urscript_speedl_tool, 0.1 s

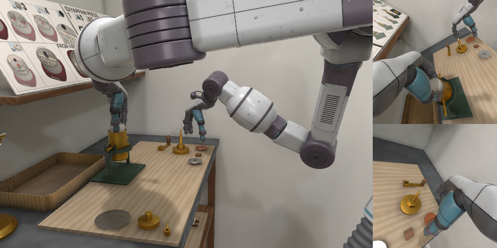R 36 347 1234, 0 100 0, -49 0 87, 104, tips 21 -4 153, 30 121 155, 6 120 154. L -229 241 973, -1 100 0, -2 0 -100, 41, tips 22 -26 153, 30 -86 155, 6 -88 155. Base. Camera 433, 0 24 97, 100 0 0

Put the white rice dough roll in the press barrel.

speedl(in_tool([0.000, 0.000, 0.000, 0.00, 0.00, 0.00]), a=5) # right
rq_move(31) # right
set_thumb([0.000, 0.000, 0.000]) # right
set_index([0.000, 0.000, 0.000]) # right
set_middle([0.000, 0.000, 0.000]) # right
speedl(in_tool([0.000, 0.000, 0.005, 0.00, 0.00, 0.00]), a=5) # left
rq_move(197) # left
set_thumb([-0.005, 0.045, 0.005]) # left
set_index([0.000, -0.030, 0.005]) # left
set_middle([0.000, -0.021, 0.005]) # left
set_base([0.000, 0.000, 0.00])
